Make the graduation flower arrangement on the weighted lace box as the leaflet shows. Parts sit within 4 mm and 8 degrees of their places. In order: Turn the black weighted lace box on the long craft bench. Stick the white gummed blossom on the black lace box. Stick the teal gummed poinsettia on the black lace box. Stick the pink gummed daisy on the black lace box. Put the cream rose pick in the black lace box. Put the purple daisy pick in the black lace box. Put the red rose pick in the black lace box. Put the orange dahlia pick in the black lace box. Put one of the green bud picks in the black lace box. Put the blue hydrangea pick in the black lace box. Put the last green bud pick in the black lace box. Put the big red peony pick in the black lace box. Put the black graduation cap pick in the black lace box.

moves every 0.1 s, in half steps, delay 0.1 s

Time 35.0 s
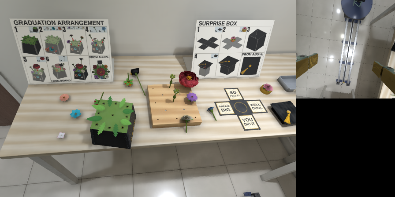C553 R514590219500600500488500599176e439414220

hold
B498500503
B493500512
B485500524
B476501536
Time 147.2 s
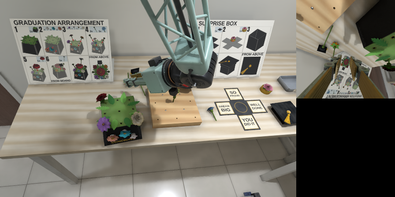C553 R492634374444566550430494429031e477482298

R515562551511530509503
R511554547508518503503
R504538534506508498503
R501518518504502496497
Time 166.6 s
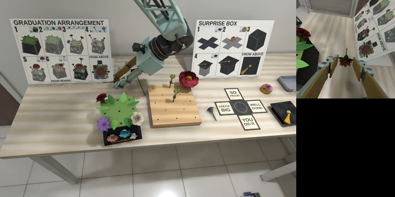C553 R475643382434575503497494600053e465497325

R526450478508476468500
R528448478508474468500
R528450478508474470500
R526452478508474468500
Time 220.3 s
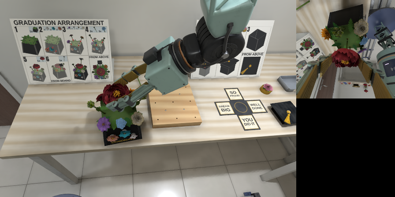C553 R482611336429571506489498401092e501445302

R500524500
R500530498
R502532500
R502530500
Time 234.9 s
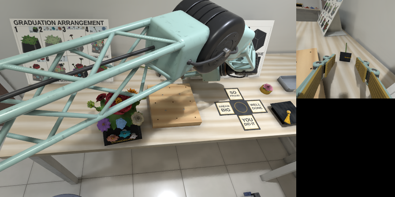C553 R542654414419547535540500592073e531548327

R482512507
R461526513500500502500
R451532521
R457526521
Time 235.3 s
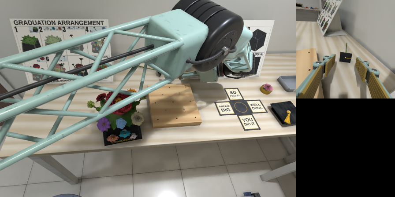C553 R539656415419546536540500592073e530548328

R465520518
R469518514
R480512507
hold
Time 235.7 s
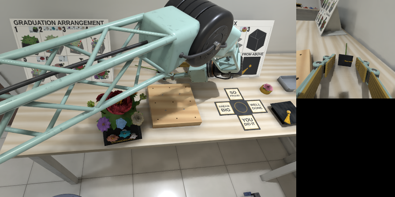C553 R531661419418546536540500592073e527549332

R502500500
R502500500500500500460
hold
hold
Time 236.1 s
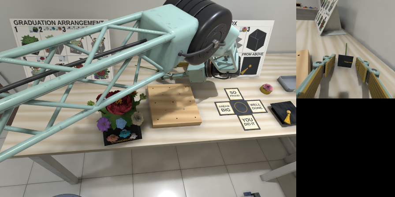C553 R530661419419546536540500592073e527548332

hold
hold
hold
R500498500
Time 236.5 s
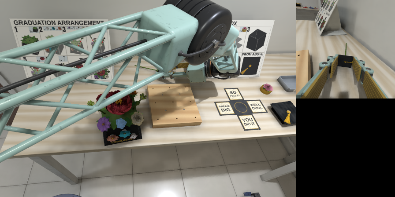C553 R530661419419546536540500592049e527548332

R500486500
R500470500
R502456500
R502450500
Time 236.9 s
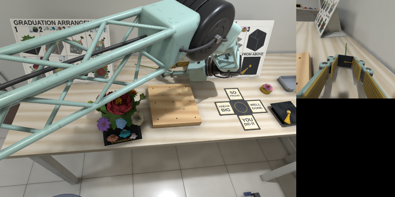C553 R530658419419546536540500591049e527545332

R500460500
R500470500
R500486498
hold
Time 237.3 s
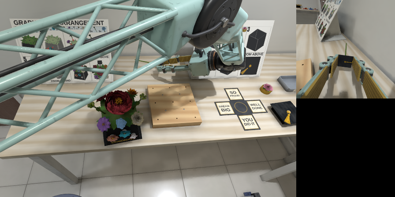C553 R530650419419546536540500592049e526537332

R500500500
hold
hold
hold
R496490498492500497500
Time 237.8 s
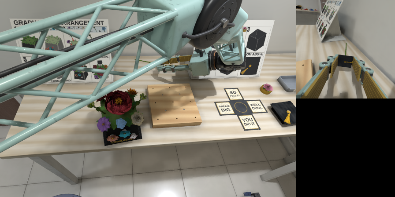C553 R530650419419546535540500592049e526537332

R492478493482500497500
R485460487472498494500
R481452483464498492500
R475448478460498491500
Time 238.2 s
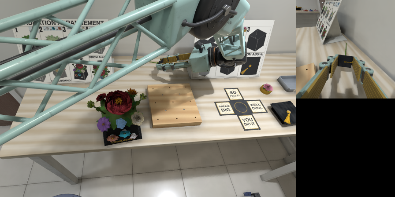C553 R528646418419550531541509591049e525530333

R471448478460498491500
R467450478461498489500
R466448476459498489500
R466446474459498487500
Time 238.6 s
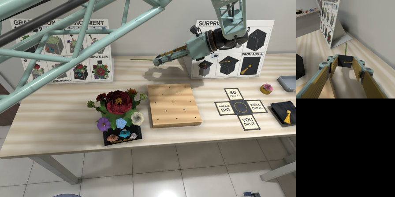C553 R523636413423561518543530585049e518512336

R466446472459500487500
R466444470461500485500
R464446468461500483500
R462448465463500484500
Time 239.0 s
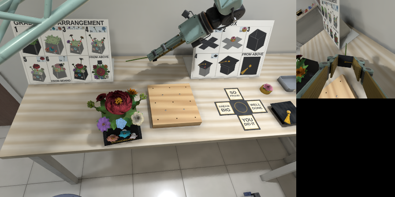C553 R516625407429570502549547573049e508496339

R458452467463502482500
R456454465463502480500
R456452463463502478500
R456452463463502478500
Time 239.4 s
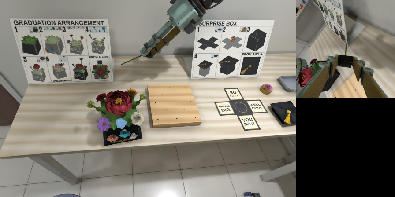C553 R508615400438577487558557559049e497480341

R454454465465502478500
R452456467468502476500
R452456465468500474500
R454460465470500472500
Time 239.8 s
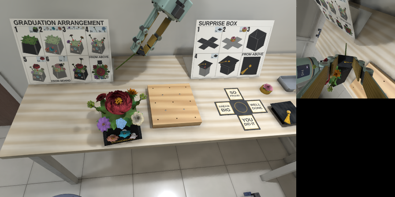C553 R498606393450582471569558543049e483466342

R454466465470502470500
R456470463472502468500
R458472465472500468500
R460478467474500468500
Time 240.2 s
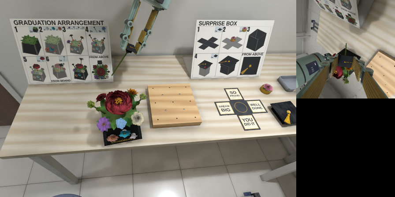C553 R489599385466583456581549531049e469455344

R462484467476500466500
R464490466478498465500
R464494468480498463500
R466498470482498463500
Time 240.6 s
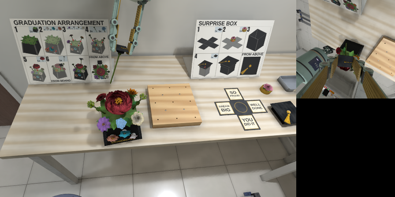C553 R481595378485581444591533524049e455449346

R468502472482498463500
R474504474486496465500
R479506479488496467500
R485506483492496473500
